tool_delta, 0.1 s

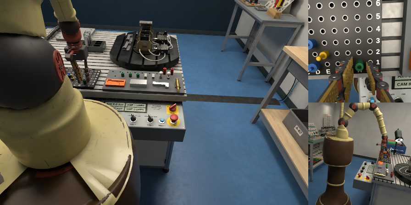R -349 556 782, 0 100 0, 100 0 -3, 28. Base. Camera 1505, 3 67 74, 100 -4 0

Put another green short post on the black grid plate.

R505512479500500500500 B500500500
